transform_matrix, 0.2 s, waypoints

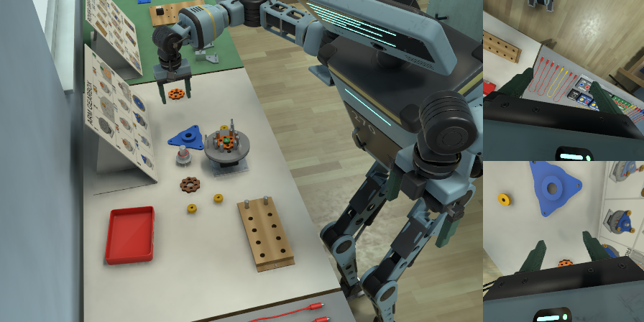R 452 -564 934, 0 0 -100, 99 -16 0, 72. L 366 361 1221, 0 0 -100, 0 100 0, 110. Base. Camera 885 712 1894, -33 -64 -69, -87 49 -4
right matrix: 0.161 0.987 -0.001 0.452 0.987 -0.161 0.002 -0.564 0.002 -0.001 -1.000 0.934; gripper: 0.072
left matrix: -1.000 -0.001 0.001 0.366 -0.001 1.000 -0.002 0.361 -0.001 -0.002 -1.000 1.221; gripper: 0.110
base: 0.000 0.000 0.000

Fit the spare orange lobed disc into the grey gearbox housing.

right matrix: 0.314 0.950 0.000 0.442 0.950 -0.314 0.002 -0.596 0.002 -0.001 -1.000 0.936
